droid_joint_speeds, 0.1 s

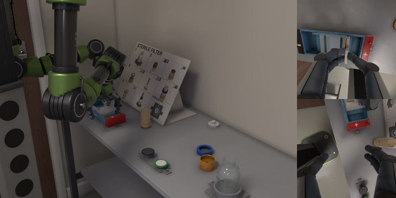R joints -27 -22 123 32 -111 48, 283 -47 921, 25 20 -95, 93 -32 18, 90, tips 0 -54 145, 12 53 147, -12 53 147. L joints -17 -10 108 33 -90 98, 391 79 888, 8 9 -99, -17 -98 -11, 1, tips 0 9 145, 12 -9 146, -12 -9 146. Torso joints 737. Base. Camera -499 -1122 1532, 63 67 -39, 72 -70 -3

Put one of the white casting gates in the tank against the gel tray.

[0.00, 0.00, 0.00, 0.00, 0.00, 0.00, 0.28, 0.000, 0.000, 0.000, 0.000, 0.000, 0.000, 0.000, 0.000, 0.000, 0.02, 0.16, -0.25, 0.02, -0.09, 0.04, 1.00, 0.000, 0.000, 0.000, 0.000, 0.000, 0.000, 0.000, 0.000, 0.000, 0.000, 0.000, 0.000, 0.00]
